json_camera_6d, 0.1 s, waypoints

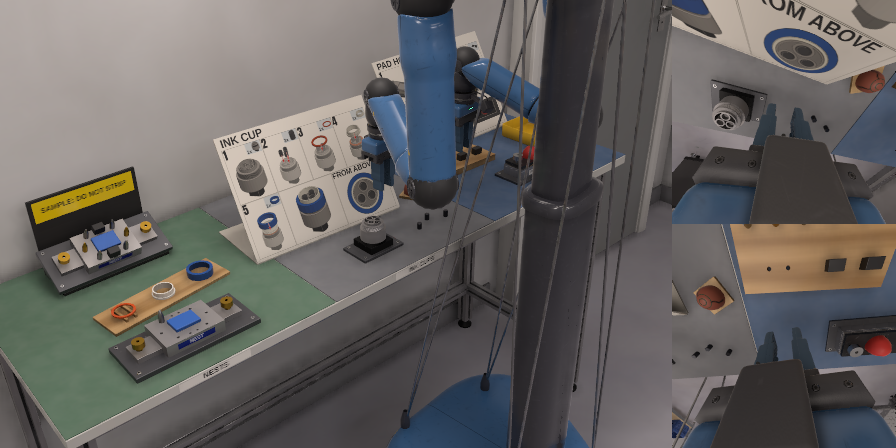R 328 -207 2040, 5 86 50, 71 -38 59, 24. L 114 -99 1873, 5 87 50, 71 -38 59, 24. Base. Camera 968, -5 -87 -50
{"right": {"position": [0.328, -0.207, 2.040], "rotation": [-0.699, -0.328, 0.636, 0.714, -0.382, 0.587], "gripper": 0.024}, "left": {"position": [0.114, -0.099, 1.873], "rotation": [-0.699, -0.324, 0.637, 0.713, -0.382, 0.588], "gripper": 0.024}, "base": [0.000, 0.000, 0.000]}

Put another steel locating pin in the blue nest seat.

{"right": {"position": [0.327, -0.207, 2.039], "rotation": [-0.689, -0.329, 0.646, 0.723, -0.376, 0.579], "gripper": 0.024}, "left": {"position": [0.113, -0.099, 1.873], "rotation": [-0.694, -0.332, 0.639, 0.718, -0.381, 0.582], "gripper": 0.024}, "base": [-0.002, -0.037, -0.036]}
